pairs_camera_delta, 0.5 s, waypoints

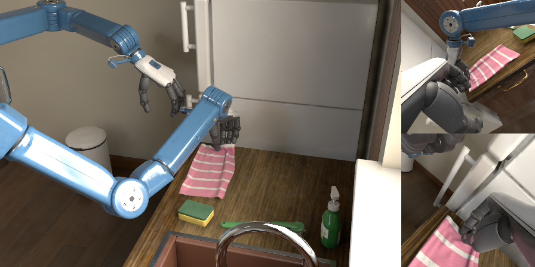R 61 41 1809, 4 86 51, 18 -51 84, 0, tips 20 60 176, 30 72 178, 5 73 178, -18 70 173, -39 73 155. L -143 -86 1762, 4 86 51, -95 -13 28, 80, tips 21 -16 176, 29 -117 178, 6 -117 178, -17 -118 173, -39 -120 155. Camera 1001, -4 -86 -52

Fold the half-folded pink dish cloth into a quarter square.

R: position x=-8 y=-10 z=-36 rotation rx=+5.9 ry=+0.3 rz=-0.8 thumb thumb_x=+2 thumb_y=+11 thumb_z=-4 index index_x=+0 index_y=-6 index_z=-2 middle middle_x=+0 middle_y=-2 middle_z=+0 ring ring_x=+0 ring_y=+0 ring_z=+0 little little_x=+0 little_y=+0 little_z=+0 | L: position x=-1 y=+0 z=-1 rotation rx=+0.0 ry=+0.0 rz=+0.0 grip=+1 thumb thumb_x=-1 thumb_y=+0 thumb_z=+0 index index_x=+0 index_y=+0 index_z=+0 middle middle_x=+0 middle_y=+0 middle_z=+0 ring ring_x=+0 ring_y=+1 ring_z=+0
